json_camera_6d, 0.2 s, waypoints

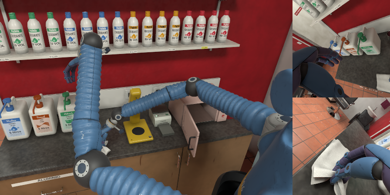R -272 304 1313, -7 87 48, -94 11 -33, 4, tips 15 33 144, 23 52 142, 6 51 143, -10 47 137. L -303 -68 998, -2 87 50, 87 26 -42, 116, tips 15 27 139, 23 -111 142, 6 -111 142, -10 -112 137. Camera 1821, 3 -87 -50
{"right": {"position": [-0.272, 0.304, 1.313], "rotation": [0.343, 0.476, -0.810, -0.937, 0.106, -0.334], "gripper": 0.004, "thumb": [0.015, 0.033, 0.144], "index": [0.023, 0.052, 0.142], "middle": [0.006, 0.051, 0.143], "ring": [-0.010, 0.047, 0.137]}, "left": {"position": [-0.303, -0.068, 0.998], "rotation": [0.492, -0.424, 0.760, 0.870, 0.264, -0.416], "gripper": 0.116, "thumb": [0.015, 0.027, 0.139], "index": [0.023, -0.111, 0.142], "middle": [0.006, -0.111, 0.142], "ring": [-0.010, -0.112, 0.137]}}

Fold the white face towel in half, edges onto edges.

{"right": {"position": [-0.279, 0.295, 1.304], "rotation": [0.343, 0.476, -0.810, -0.936, 0.106, -0.334], "gripper": 0.000, "thumb": [0.016, 0.043, 0.144], "index": [0.022, 0.047, 0.140], "middle": [0.005, 0.047, 0.141], "ring": [-0.010, 0.047, 0.138]}, "left": {"position": [-0.303, -0.069, 0.998], "rotation": [0.493, -0.423, 0.760, 0.870, 0.265, -0.416], "gripper": 0.116, "thumb": [0.015, 0.027, 0.139], "index": [0.023, -0.111, 0.142], "middle": [0.006, -0.111, 0.142], "ring": [-0.010, -0.112, 0.137]}}
